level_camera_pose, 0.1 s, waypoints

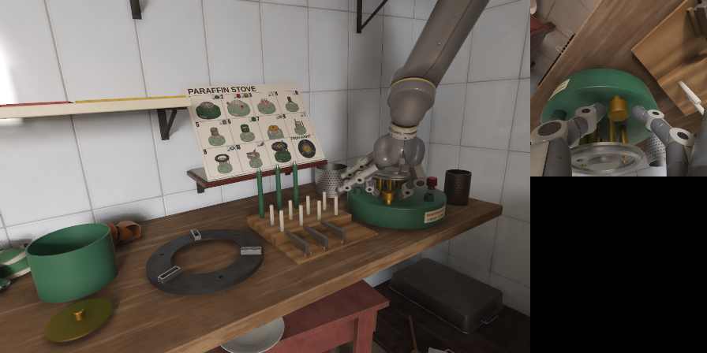R 313 256 741, 3 92 39, -95 -9 29, 41, tips 0 -33 176, 30 124 158, 0 31 178, -30 123 159. Base. Camera 355, -2 25 97, 100 6 0
R578564435503592539405491529041t500500500i500500500m500500500r500500500 B500500500

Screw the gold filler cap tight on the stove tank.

R579564435491592537400491500041i500501500r500503497
